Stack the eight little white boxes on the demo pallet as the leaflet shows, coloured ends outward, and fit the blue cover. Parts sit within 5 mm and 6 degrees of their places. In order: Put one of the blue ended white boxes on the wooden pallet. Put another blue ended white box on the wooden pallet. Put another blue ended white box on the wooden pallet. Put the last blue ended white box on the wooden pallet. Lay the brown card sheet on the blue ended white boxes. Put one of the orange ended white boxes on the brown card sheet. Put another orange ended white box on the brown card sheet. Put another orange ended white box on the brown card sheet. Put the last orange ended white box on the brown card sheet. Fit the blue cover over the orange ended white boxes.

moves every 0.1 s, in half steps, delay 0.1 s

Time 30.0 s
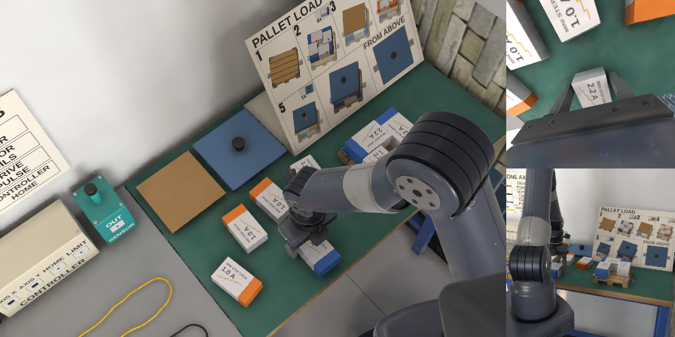C561 R509774359500600500580500560068e545644331

R502498501500500500479
hold
hold
R503498500
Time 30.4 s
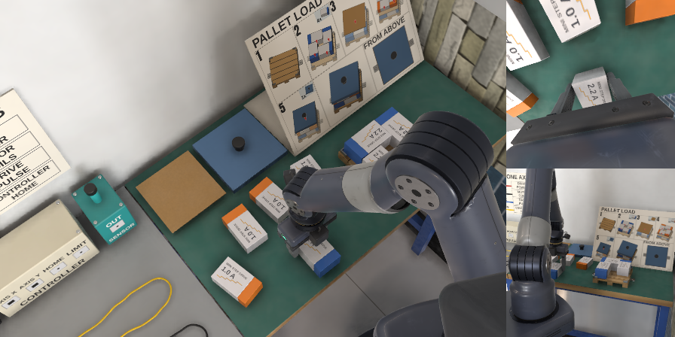C561 R509774359500600500580500560057e545644331

hold
hold
hold
R503498500500500500490
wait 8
R505472504
R510448507500498500500
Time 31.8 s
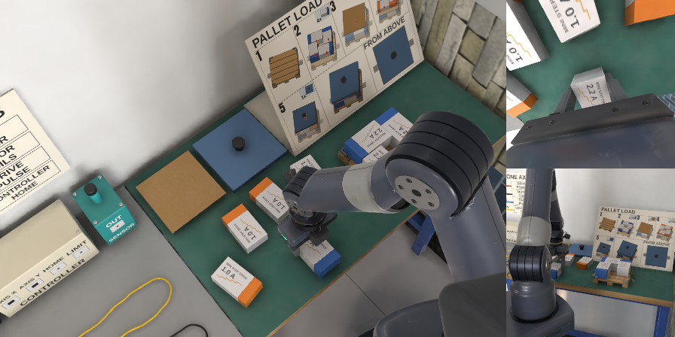C561 R509774359500600500580500560054e546643330

R524444515502486501500
R536452522500474500500
R544462528500468500500
R544474531500464500500
